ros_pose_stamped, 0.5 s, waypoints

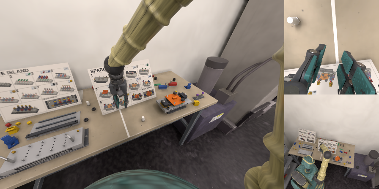R 537 125 112, 0 -1 -100, -4 100 -1, 35. Base. Camera 136 1 502, 78 1 -63, 1 -100 0
pose: {position: {x: 0.5373, y: 0.1248, z: 0.1120}, orientation: {x: 0.022, y: -1.000, z: 0.003, w: 0.000}}
gripper: {position: 0.0353}
base: {forward: 0.0000, left: 0.0000, turn_left: 0.000}

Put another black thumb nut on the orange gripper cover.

pose: {position: {x: 0.5170, y: 0.2310, z: 0.1084}, orientation: {x: 0.427, y: -0.904, z: -0.003, w: 0.002}}
base: {forward: 0.0000, left: 0.0001, turn_left: 0.000}
